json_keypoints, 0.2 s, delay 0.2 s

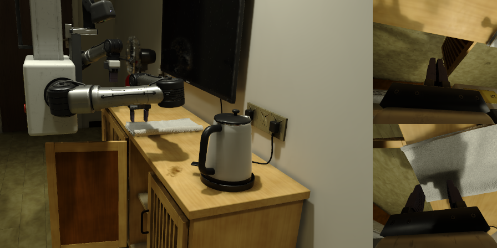R 371 -4 844, 0 0 -100, 100 0 0, 50. L 314 313 971, -1 0 -100, 0 -100 0, 2. Base. Camera -22 -1497 1285, 37 88 -28, 93 -37 5
{"right": {"points": [370.7, -3.3, 964.3, 335.8, -3.7, 844.2, 406.0, -3.9, 844.4]}, "left": {"points": [315.0, 313.2, 1090.8, 314.3, 302.1, 970.8, 314.4, 324.6, 970.8]}, "base": [0.0, 0.0, 0.000]}

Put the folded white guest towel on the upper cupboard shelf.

{"right": {"points": [370.7, 3.2, 926.7, 335.8, 2.5, 806.6, 405.9, 2.8, 806.7]}, "left": {"points": [314.9, 313.3, 1090.9, 314.2, 300.3, 970.9, 314.2, 326.6, 970.9]}}
